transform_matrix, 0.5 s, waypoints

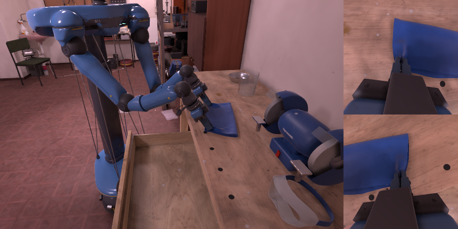R 713 36 185, 49 31 -82, 53 -85 0, 8. L 583 245 186, 51 29 -81, 52 -86 1, 7. Camera 1094 -684 718, -56 66 -50, 77 64 -2
right matrix: 0.697 0.528 0.486 0.713 0.430 -0.849 0.306 0.036 0.575 -0.004 -0.818 0.185; gripper: 0.008
left matrix: 0.692 0.516 0.505 0.583 0.424 -0.857 0.294 0.245 0.584 0.011 -0.811 0.186; gripper: 0.007

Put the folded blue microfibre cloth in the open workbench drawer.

right matrix: 0.681 0.560 0.472 0.728 0.459 -0.828 0.320 -0.013 0.571 -0.001 -0.821 0.350; gripper: 0.005
left matrix: 0.427 0.549 0.718 0.581 0.287 -0.836 0.468 0.192 0.858 0.006 -0.514 0.350; gripper: 0.005
